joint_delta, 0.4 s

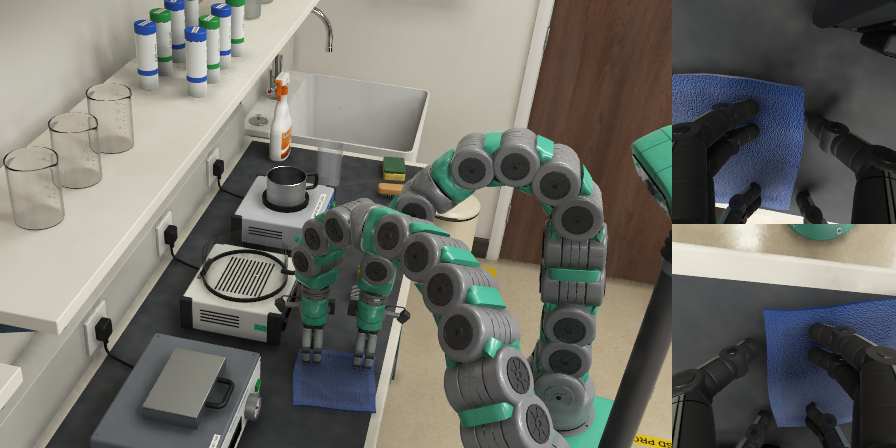R joints -2 3 3 33 -2 12 -101, 455 -179 18, 5 7 -100, -24 97 6, 41, tips 0 -29 145, 12 29 147, -12 29 147. L joints -14 14 -18 15 25 26 136, 558 -155 18, -3 6 -100, 24 -97 -6, 41, tips 0 29 145, 12 -29 146, -12 -29 146. Camera 218 1109 1170, 20 -82 -53, -96 -28 7

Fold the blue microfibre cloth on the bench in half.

R498501500501501498501493t500504500i500495500m500495500 L500500500502500498499494t500496500i500504500m500504500
